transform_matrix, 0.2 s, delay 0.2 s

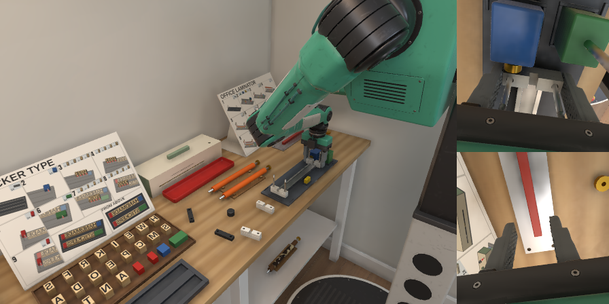R 556 -351 95, 0 -1 -100, -100 1 0, 39. L 352 -211 31, 0 1 -100, -100 1 0, 65. Base. Camera -131 801 694, 60 -63 -49, -74 -67 -5
right matrix: -0.006 -1.000 -0.003 0.556 -1.000 0.006 -0.006 -0.351 0.006 0.003 -1.000 0.095; gripper: 0.039
left matrix: -0.006 -1.000 0.000 0.352 -1.000 0.006 0.014 -0.211 -0.014 0.000 -1.000 0.031; gripper: 0.065
base: 0.000 0.000 0.000

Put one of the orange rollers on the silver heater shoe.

right matrix: -0.006 -1.000 -0.003 0.556 -1.000 0.006 -0.008 -0.351 0.008 0.003 -1.000 0.095
left matrix: -0.006 -1.000 0.001 0.352 -1.000 0.006 0.013 -0.211 -0.013 -0.001 -1.000 0.035; gripper: 0.079
